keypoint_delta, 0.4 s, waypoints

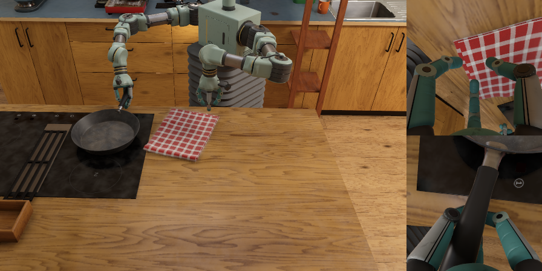R -350 951 1430, 15 85 -50, -86 36 35, 17, tips 0 7 142, -16 4 131, 24 -10 128. L 31 893 1363, 0 100 0, -3 0 -100, 43, tips 0 30 147, 26 -15 146, -26 -15 146. Camera 980, 0 62 79, 100 -1 0

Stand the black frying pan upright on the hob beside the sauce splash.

R499500499496502503505498499t500496500i503502501m496502501 L504531499500500495500501504t500500500i500500500m500500500
